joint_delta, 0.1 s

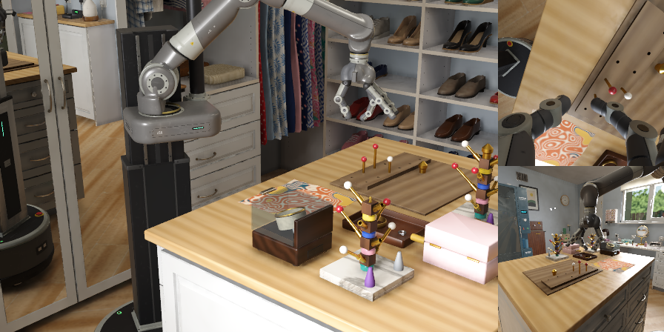R joints -72 40 3 76 -25 78 4, 242 617 199, 2 -3 -100, 64 77 -1, 28, tips 0 -27 176, 30 125 157, 0 24 178, -30 125 157. Torso joints 850. Base. Camera 2205 -457 823, -89 31 -34, 34 94 -2

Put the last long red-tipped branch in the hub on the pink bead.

R491531498462452509437501t500500500i500501499m500500500r500500500 B500500500
